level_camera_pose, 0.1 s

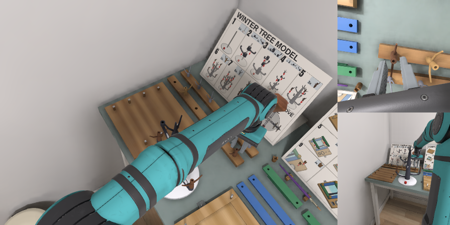R 229 858 477, -4 100 -6, -80 0 60, 23. Base. Camera 925, 0 81 58, 100 0 0
R557714369496600494420500560023 B500500500

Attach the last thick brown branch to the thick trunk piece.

R557719369496600494420500560023
